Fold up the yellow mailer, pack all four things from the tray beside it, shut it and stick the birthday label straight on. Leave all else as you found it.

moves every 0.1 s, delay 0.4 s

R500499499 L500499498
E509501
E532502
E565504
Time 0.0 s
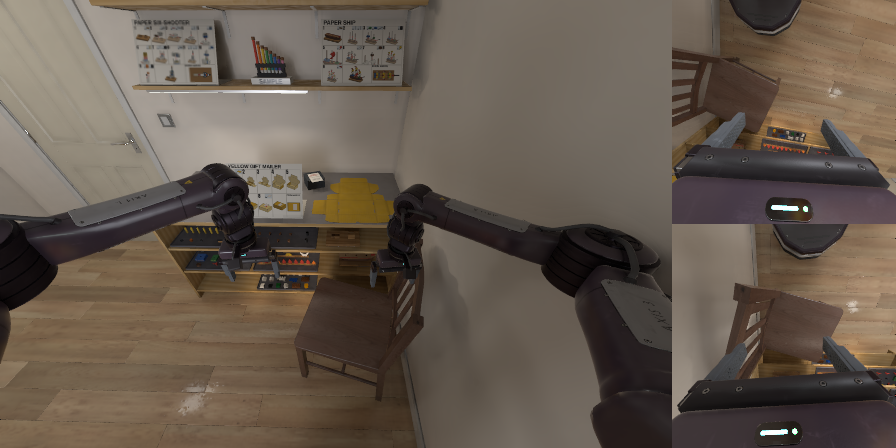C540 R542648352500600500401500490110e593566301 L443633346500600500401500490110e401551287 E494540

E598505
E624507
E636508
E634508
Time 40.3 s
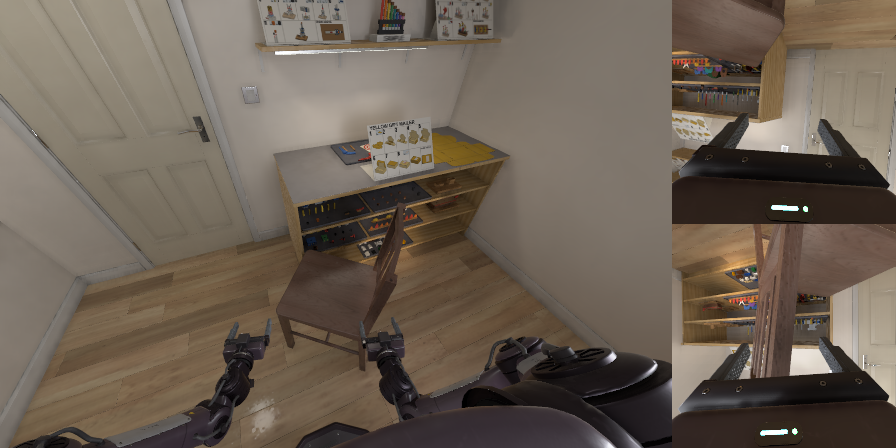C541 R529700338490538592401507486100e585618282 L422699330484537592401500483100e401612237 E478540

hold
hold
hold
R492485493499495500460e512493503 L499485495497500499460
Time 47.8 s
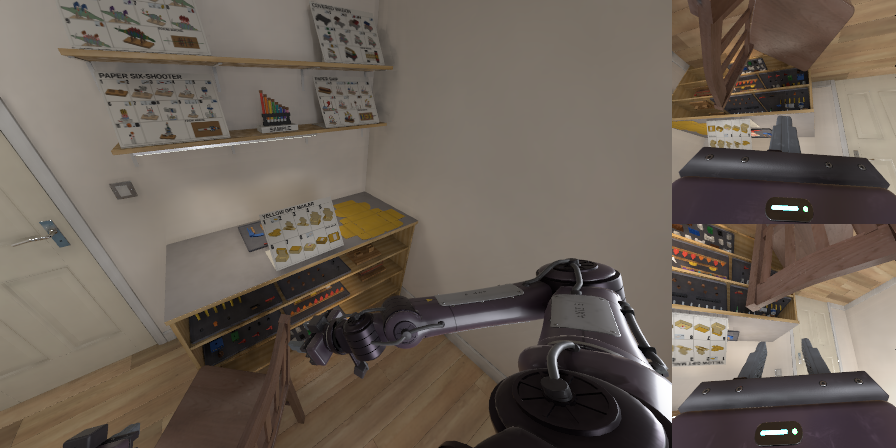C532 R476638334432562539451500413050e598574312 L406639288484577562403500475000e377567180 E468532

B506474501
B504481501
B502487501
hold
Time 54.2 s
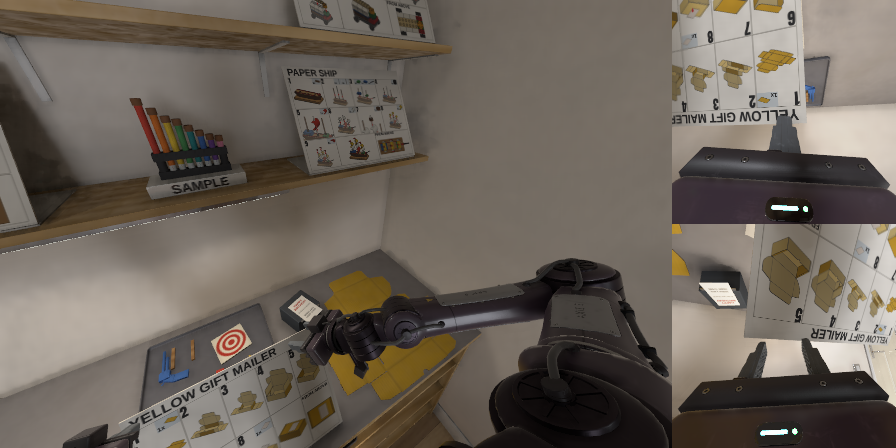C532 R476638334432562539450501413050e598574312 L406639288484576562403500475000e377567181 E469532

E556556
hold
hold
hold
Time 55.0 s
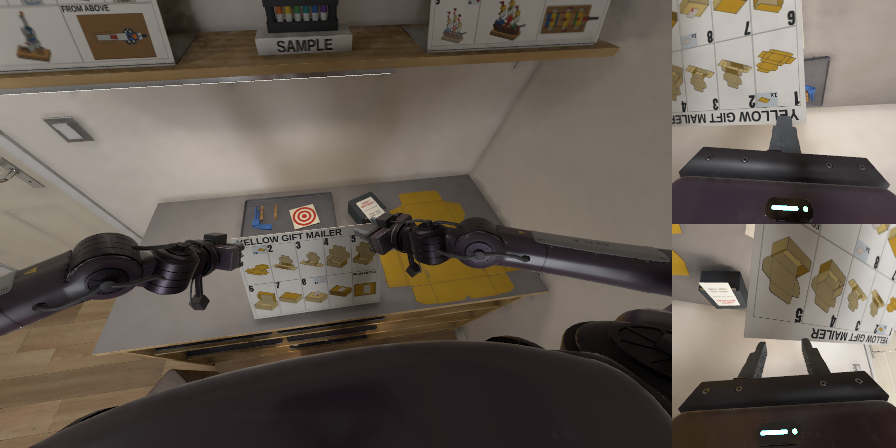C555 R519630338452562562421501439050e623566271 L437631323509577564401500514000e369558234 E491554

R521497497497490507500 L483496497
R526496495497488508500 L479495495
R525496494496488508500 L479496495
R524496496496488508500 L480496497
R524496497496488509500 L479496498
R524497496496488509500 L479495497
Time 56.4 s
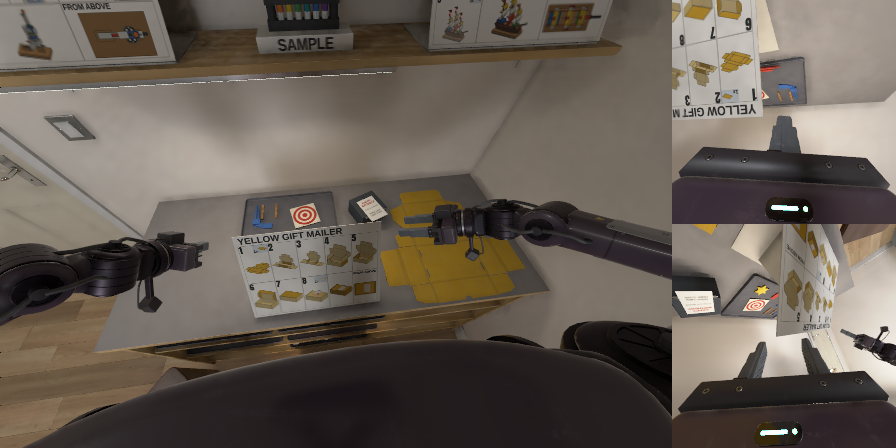C555 R546627335415548523460471413050e628553257 L414626320509576564401500515000e370553212 E491554

R496529496496489508500 L480496497
R497529496496488508500 L480496497
R496529498497488508500 L479496497
R496530499496489508500 L479496498
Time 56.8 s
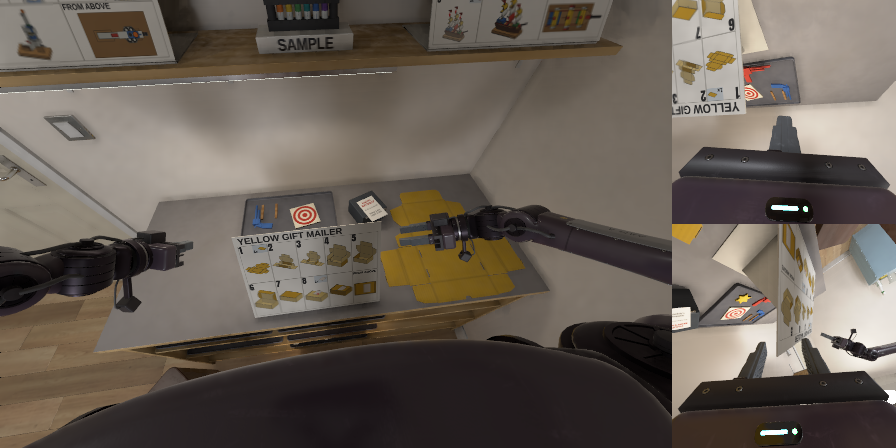C555 R544640334407537504481461410050e624566269 L405625319509577564401500515000e371551206 E491554

R497527499496490507500 L480496499e501502495
R499516499498493504500 L488498499e500504498
hold
hold
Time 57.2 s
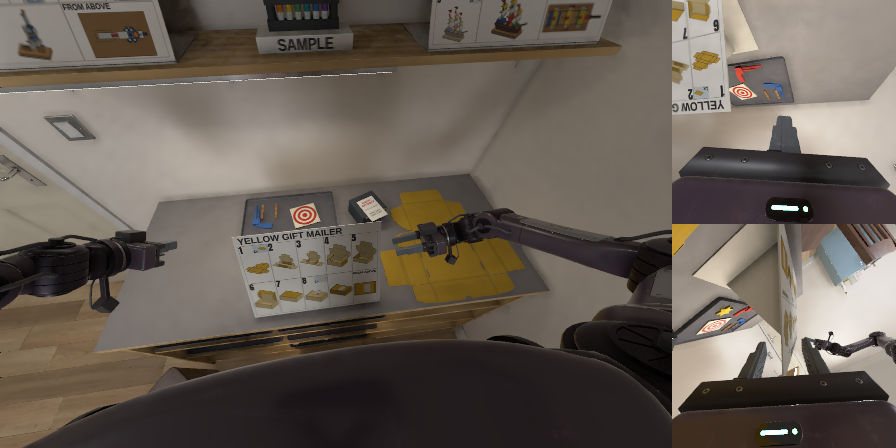C555 R542654333404524485503455411050e612578284 L396623318509576564401500514000e372550203 E491554

hold
L501499498
hold
hold
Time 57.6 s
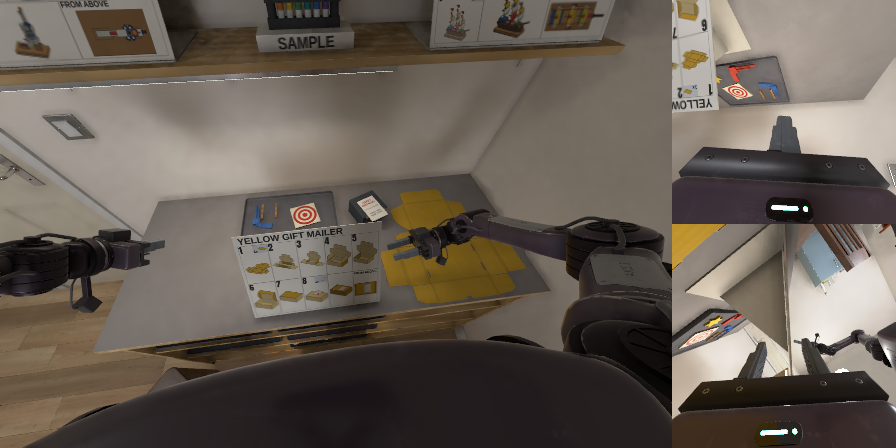C555 R542659332405519476512452413050e607581289 L392622318509576564401500515000e373551201 E491554

R500499500
R500499500 L500499499
hold
hold
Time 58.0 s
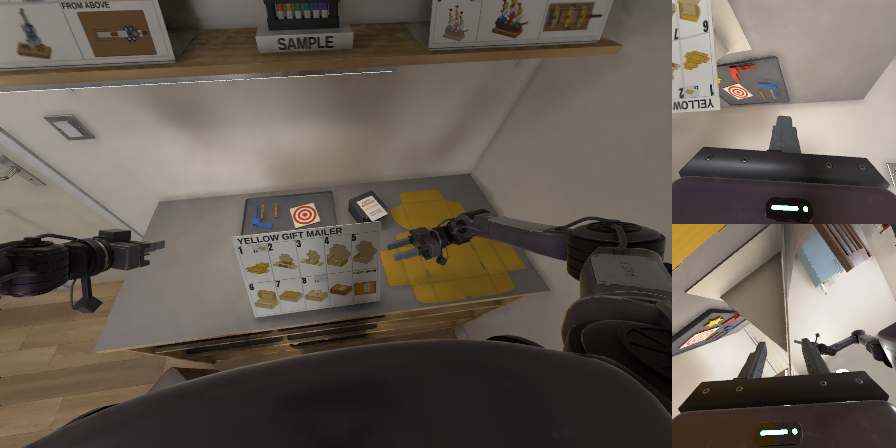C555 R542659333405519476512452413050e607581290 L392622318509577564401500514000e372551202 E491554

R493499496
R484498493
R481498493
R481498493501500500485
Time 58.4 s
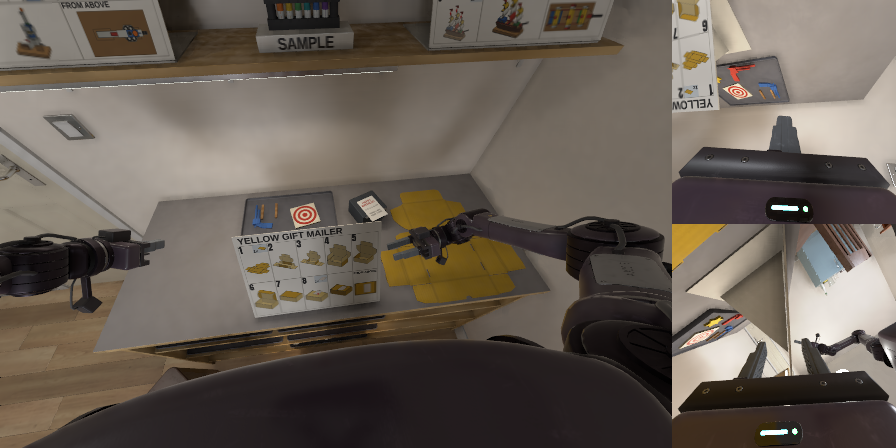C555 R542659333405519476512452413050e607581290 L392622318509577564401500514000e372551202 E491554

R481499494
R481499496
R481499497
R483499497e497501502
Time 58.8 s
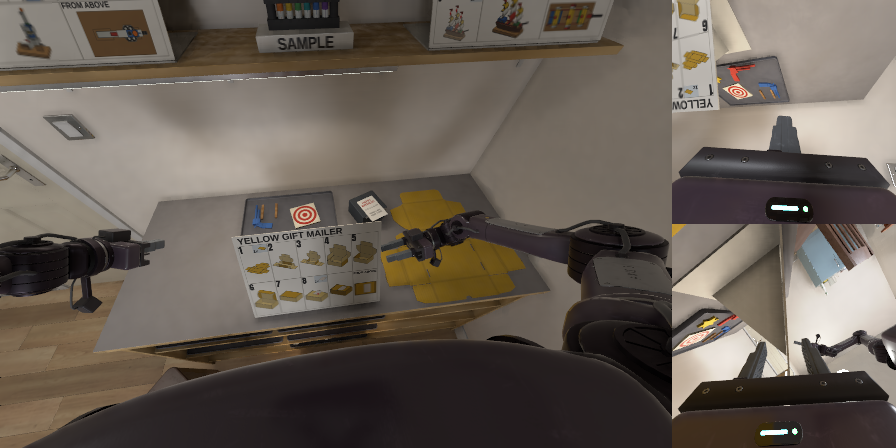C555 R534659330405519476512453413050e608582288 L392622318509577564401500514000e373551202 E491554

R490499498
hold
hold
hold
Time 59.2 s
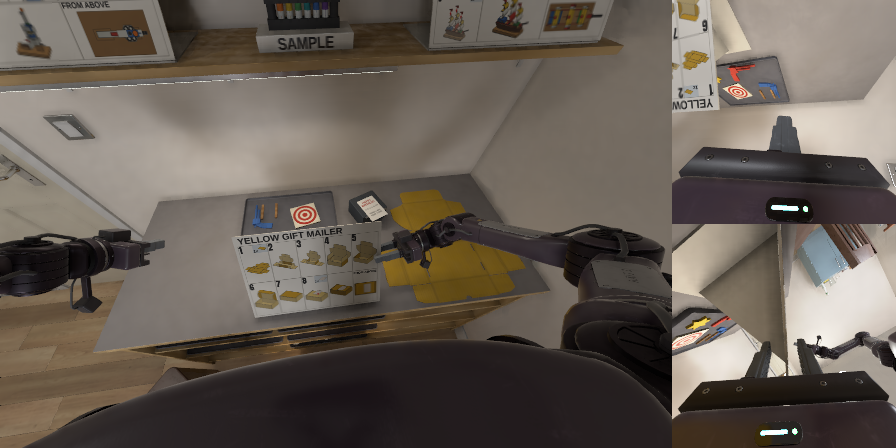C555 R526659329405519476512453413035e607584288 L392622318509577564401500514000e373551202 E491554

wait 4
R501499498
hold
hold
hold
R500500499500500500465
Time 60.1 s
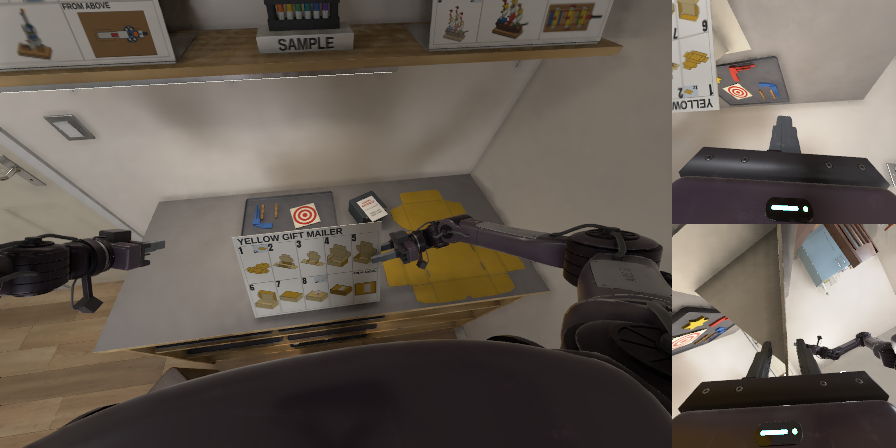C555 R525659329405519477512453413035e607584288 L392623318509577564401500514000e373551202 E491554

hold
hold
R501499499
hold
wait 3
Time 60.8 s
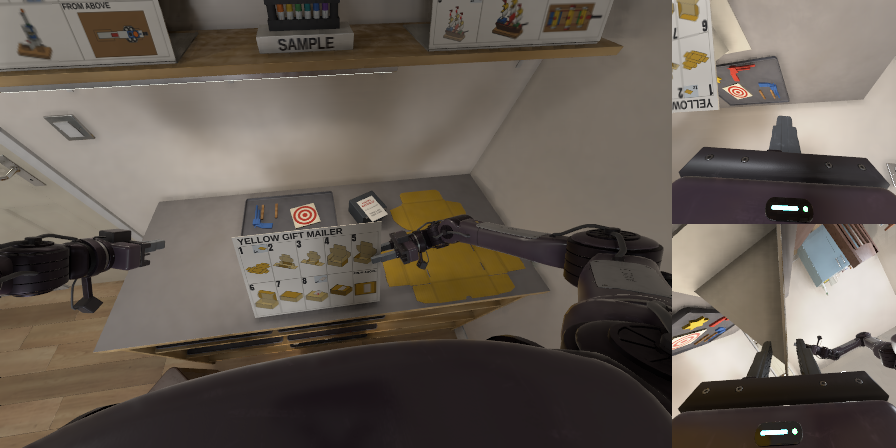C555 R525659329405519477512453413020e607584288 L392623318509577564401500514000e373551202 E491554

hold
hold
R496500499
R491500498
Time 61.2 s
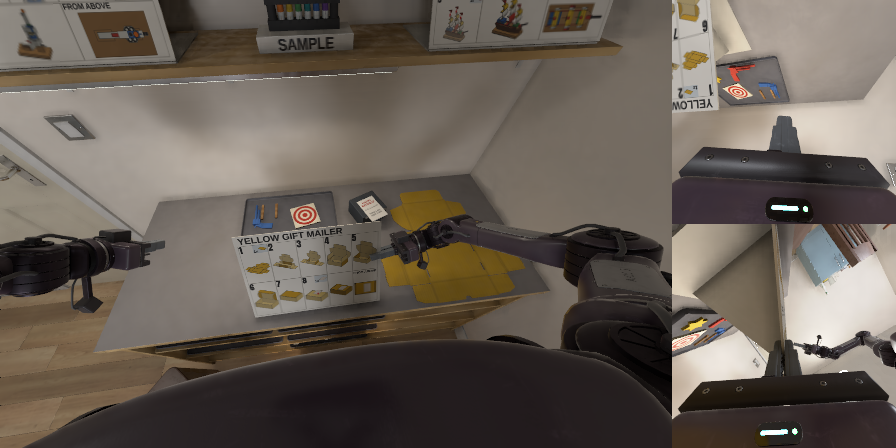C555 R525658329405519476512452413003e607584288 L392623318509576564401500514000e373551202 E491554

R488500498
R488500498
R492500498
hold
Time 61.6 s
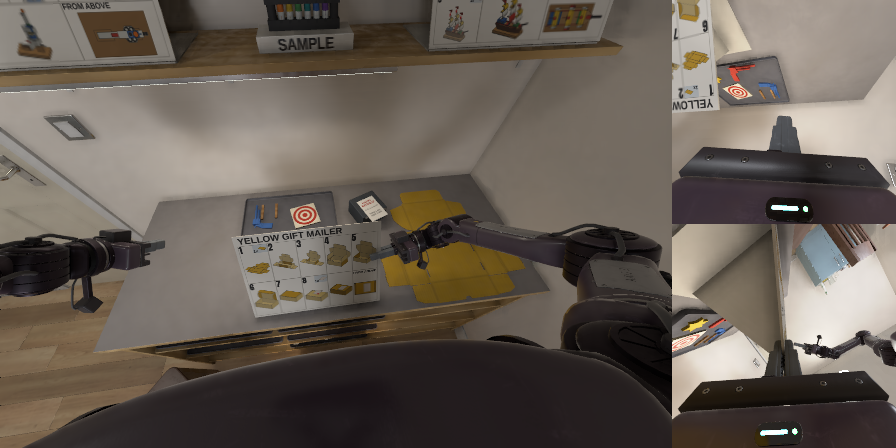C555 R524658329405519476512451413003e607584288 L392622318509577564401500514000e372551202 E491554

hold
R493500498
R486500497
R482500496
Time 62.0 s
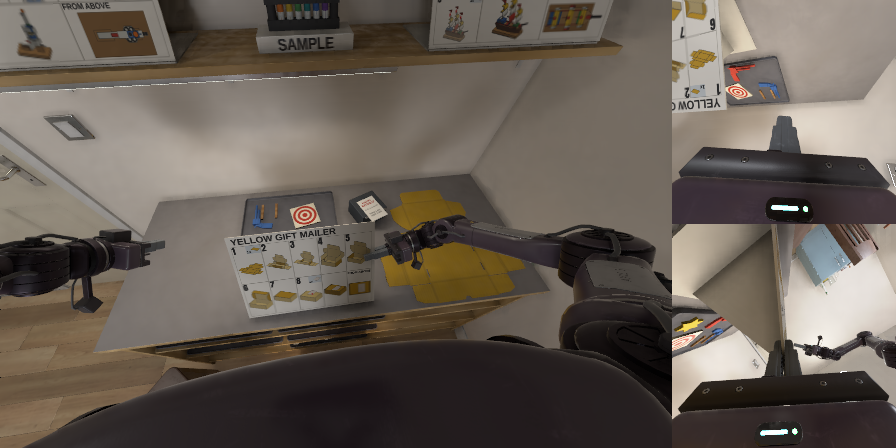C555 R521658328405519476512452413003e606585288 L392623318509577564401500514000e372551202 E491554

R482501497
R477501497
R472501496
R470501495
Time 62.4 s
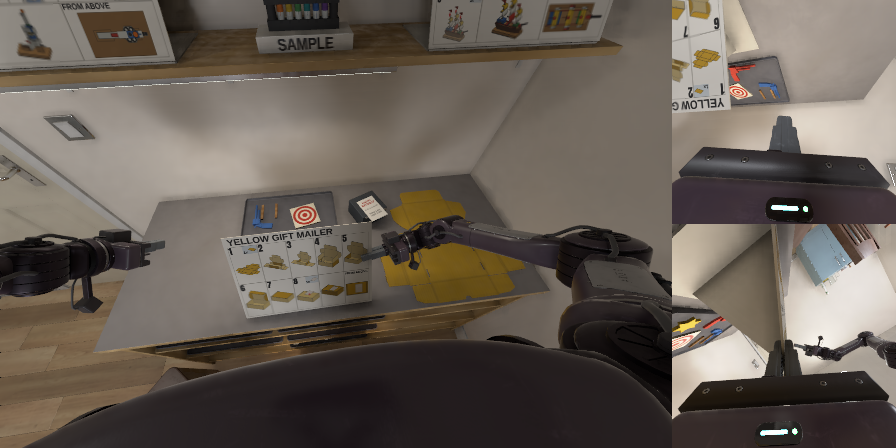C555 R517658328405519476512452413003e605586288 L392622318509577564401500514000e372551202 E491554

R469501494
R470501494
R470501494502501500500
R471500494
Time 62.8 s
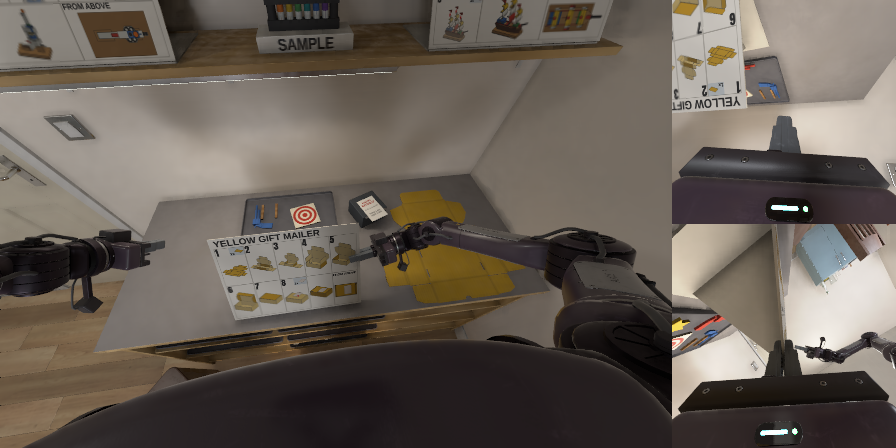C555 R506659326405519476512451414003e602590289 L392623318509577564401500514000e372551202 E491554

R471500494
R471500495
R471500495
R472501495
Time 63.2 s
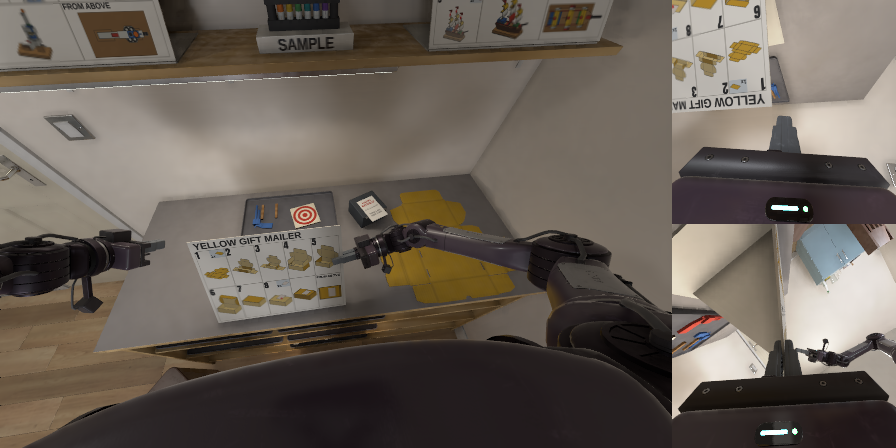C555 R493659324405519476512451414003e597594290 L392623318509577564401500514000e372551202 E491554

R472501495
R471501495e482506507
R470500495
R471500496
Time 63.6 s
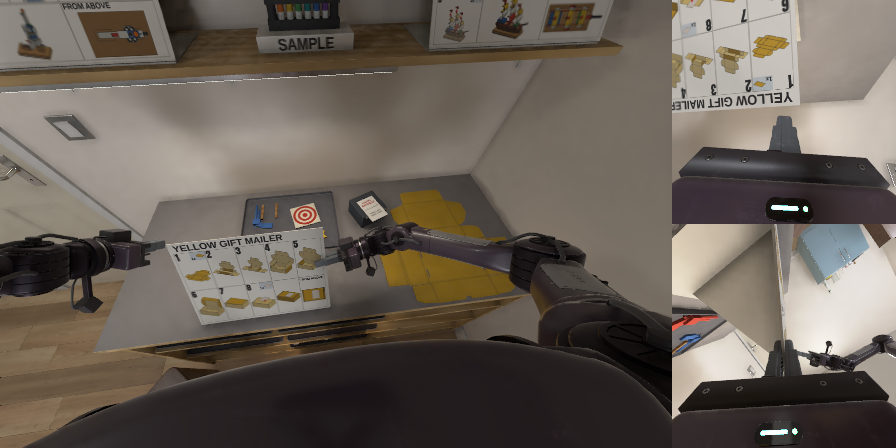C555 R480658322405519476512451413003e591597292 L392623318509577564401500514000e373551202 E491554

R472499496
R472499495
R472499495
R472500495
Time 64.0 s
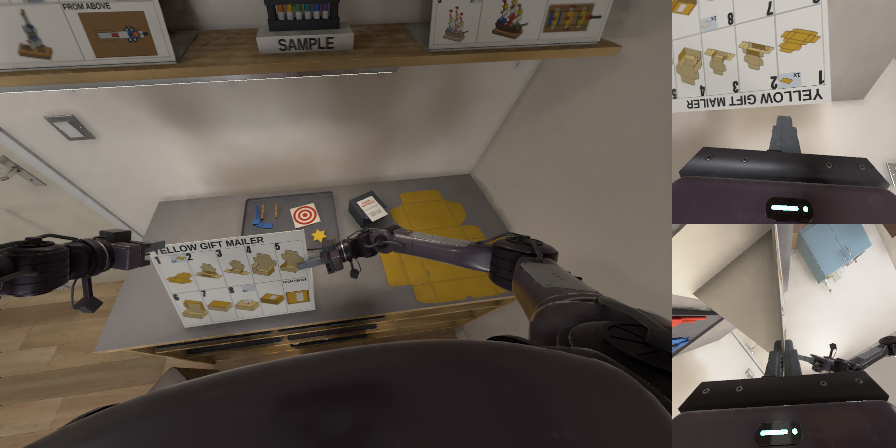C555 R469659321405519476512451414003e585600294 L392623318509577564401500514000e373551202 E491554

R472500495
R472500496
R472500496
R472500495
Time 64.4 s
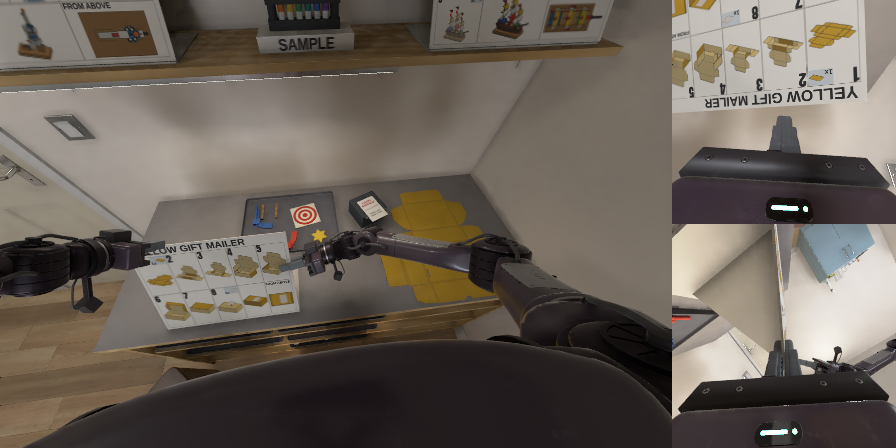C555 R455658319405519476512452413003e575603295 L392623318509577564401500514000e373551202 E491554

R472501495
R471500495
R471500495
R472500496
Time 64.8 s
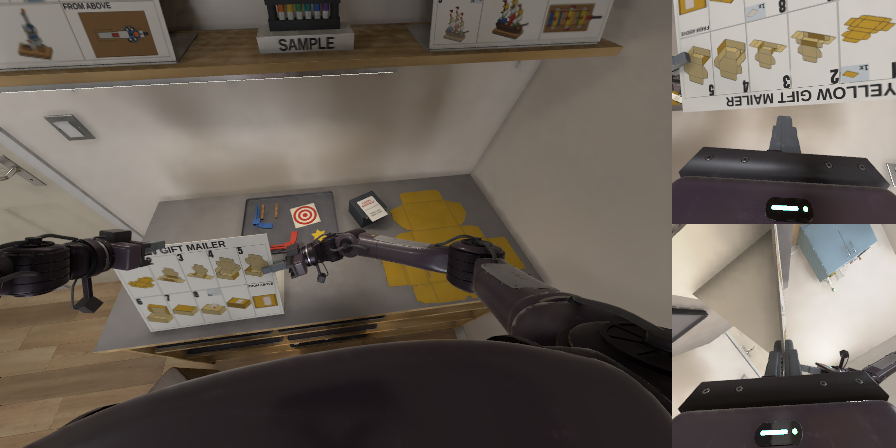C555 R443659317405519476512451413003e567605296 L392623318509577564401500514000e373551202 E491554

R474500496
R479500497
R486500497
R490500498
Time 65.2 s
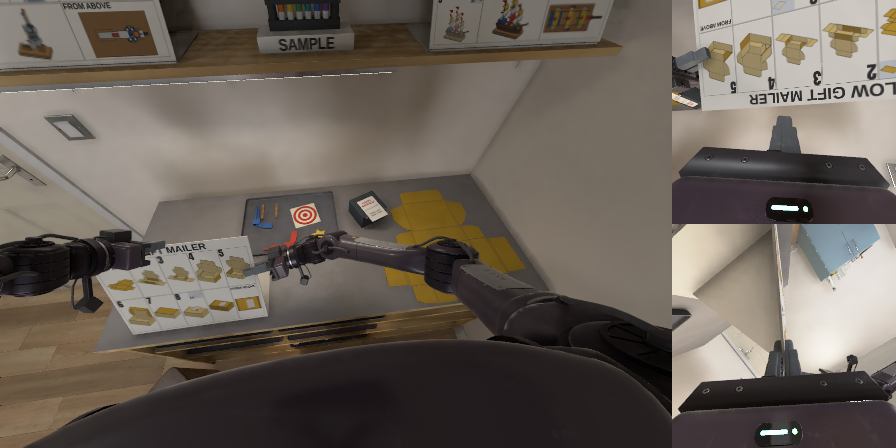C555 R430659315405519476512451414003e556606296 L392623318509577564401500514000e373551202 E491554

R491500498
R490500498
R490500498
R494500498
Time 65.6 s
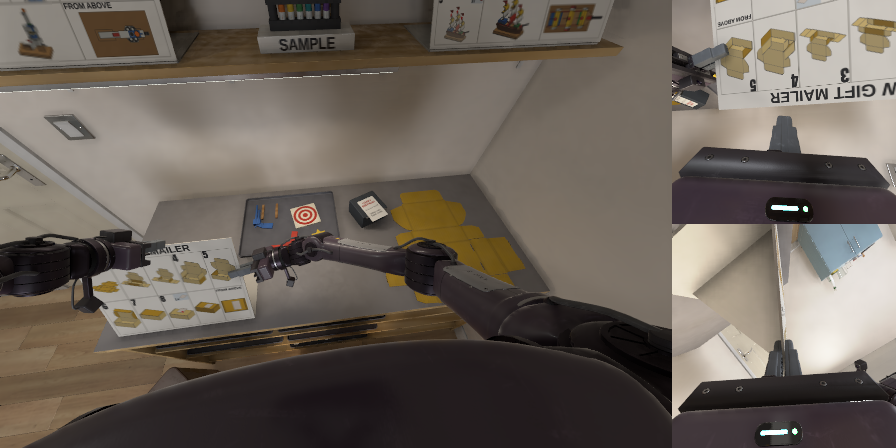C555 R421659314405519476512451414003e547606295 L392623318509577564401500514000e373551202 E491554

hold
hold
hold
R502500500502501500540
